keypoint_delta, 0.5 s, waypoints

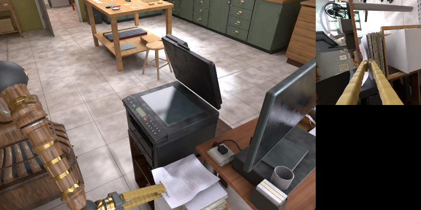R -15 868 562, 85 27 45, -23 96 -13, 1. Camera 1585, -2 59 81, 100 3 0

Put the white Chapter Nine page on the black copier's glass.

R569264543439629471426609464
